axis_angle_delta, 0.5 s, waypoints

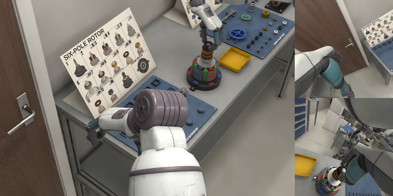R 684 -434 199, 0 0 -100, -92 39 0, 30, tips 22 32 153, 33 81 155, 9 84 154. L 585 356 437, 0 0 -100, -100 0 0, 119, tips 21 14 152, 30 -130 154, 6 -130 154. Camera 219 851 1242, 36 -60 -72, -86 -51 0

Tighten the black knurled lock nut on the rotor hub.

right position: 0.0 -0.1 0.0; rotation: 0.00 0.00 -1.00 43.9; gripper: 1.3; thumb: 0.2 2.8 -0.8; index: -0.1 -1.4 -0.4; middle: -0.1 -1.6 -0.5
left position: 0.0 0.0 0.0; middle: 0.0 0.0 0.0
